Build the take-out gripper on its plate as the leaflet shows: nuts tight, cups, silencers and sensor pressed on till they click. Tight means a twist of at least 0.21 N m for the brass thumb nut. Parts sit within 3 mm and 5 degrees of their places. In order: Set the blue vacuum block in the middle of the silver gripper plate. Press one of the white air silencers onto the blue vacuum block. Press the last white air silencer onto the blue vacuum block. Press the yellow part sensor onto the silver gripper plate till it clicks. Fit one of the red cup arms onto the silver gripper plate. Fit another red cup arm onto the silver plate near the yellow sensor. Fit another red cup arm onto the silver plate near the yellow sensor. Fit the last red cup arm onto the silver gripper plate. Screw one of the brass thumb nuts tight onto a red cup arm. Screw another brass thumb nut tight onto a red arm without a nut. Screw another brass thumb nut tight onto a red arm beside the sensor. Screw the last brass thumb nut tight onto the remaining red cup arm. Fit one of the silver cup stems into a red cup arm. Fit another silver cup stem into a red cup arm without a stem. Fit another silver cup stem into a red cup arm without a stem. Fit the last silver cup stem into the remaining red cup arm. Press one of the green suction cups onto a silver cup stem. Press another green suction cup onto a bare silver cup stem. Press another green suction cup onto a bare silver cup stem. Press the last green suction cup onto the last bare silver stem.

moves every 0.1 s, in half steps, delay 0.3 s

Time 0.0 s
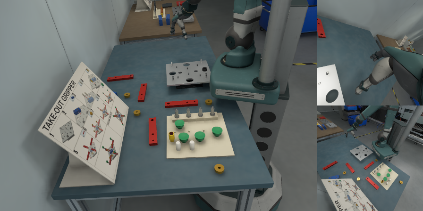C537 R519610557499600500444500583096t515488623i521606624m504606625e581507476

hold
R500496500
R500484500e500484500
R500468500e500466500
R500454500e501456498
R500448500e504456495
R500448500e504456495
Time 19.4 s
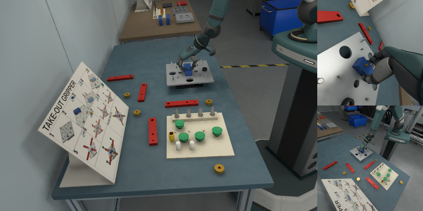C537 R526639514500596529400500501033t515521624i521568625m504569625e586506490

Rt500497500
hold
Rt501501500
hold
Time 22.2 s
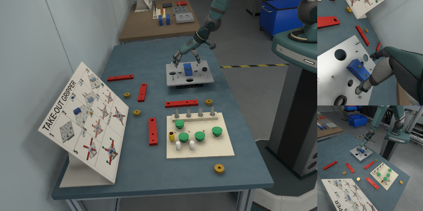C537 R526632514500596529400500501096t515488623i524606624m507606626e591501488

R490504393492484499500t500512500i500489500m500488500
R491504391492484499500t500513500i500488500m500488500
R491504389492484499500t500507500i500489500m500488500
R491504389492484499500t500504500i500495500m500495500
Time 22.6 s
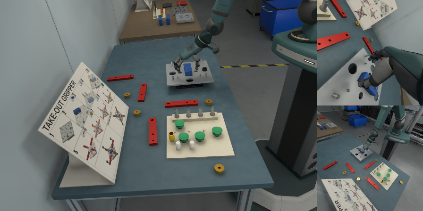C537 R525632496497597525400499492073t515504624i524591625m507594625e590500481

R491504389492484499500t500503500i500497500m500495500
R490504387492484499500t500501500m500499500
R492502387492484499500t500508499i500495499m500495499
R491502389492486497500t500502500i500498500m500498500
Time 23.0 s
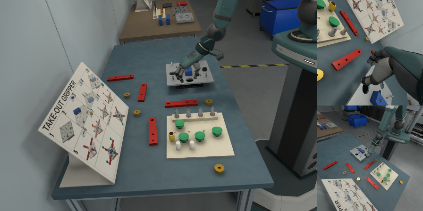C537 R523633474495598519402499480049t515515624i524578626m507580625e589500472

R491502389492486497500t500509499i500495499m500495499
R491504389492486497500t500497500i500502500m500500501
R491504389492486497500
R491502389492488497500
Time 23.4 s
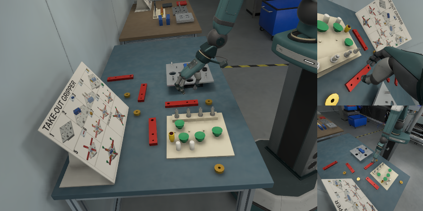C537 R521634452494599513405499469040t515520624i524574625m506577625e587502462

R493502390492488497500
R493502390492488497500
R493504390493490496500
R493504390493490496500
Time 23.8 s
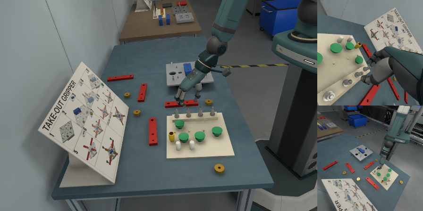C537 R519634430496600508408499460043t515518624i524576625m507576626e586504453

R492504392492490497500
R492510398492492497500
R497532429
R498550463498498499500
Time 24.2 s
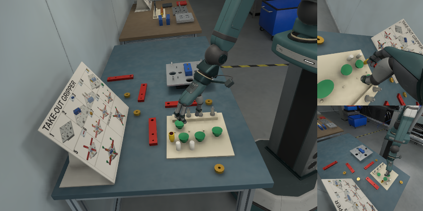C537 R517635408498600503412500453044t515517624i524576625m507576626e585509443

R500538487
R502514494
hold
R502500501500500500500
